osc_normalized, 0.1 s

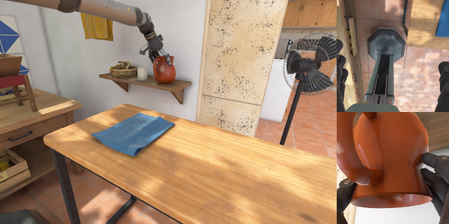R 886 -377 1020, 51 -16 -84, 31 95 0, 78, tips 0 -52 145, 23 46 146, 0 44 147, -23 46 147. L 481 -64 1313, 0 0 -100, 0 -100 0, 126, tips 0 76 145, 23 -74 147, 0 -74 147, -23 -74 147. Camera 18 -933 1154, 79 47 -39, 52 -86 2

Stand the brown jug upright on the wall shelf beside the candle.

[0.000, 0.000, 0.000, 0.000, 0.000, 0.000, -0.03, 0.000, -0.057, 0.000, 0.000, 0.025, 0.000, 0.000, 0.037, 0.000, 0.000, 0.044, 0.000, 0.000, 0.000, 0.000, 0.000, 0.000, 0.000, -1.00, 0.000, 0.000, 0.000, 0.000, 0.000, 0.000, 0.000, 0.000, 0.000, 0.000, 0.000, 0.000]
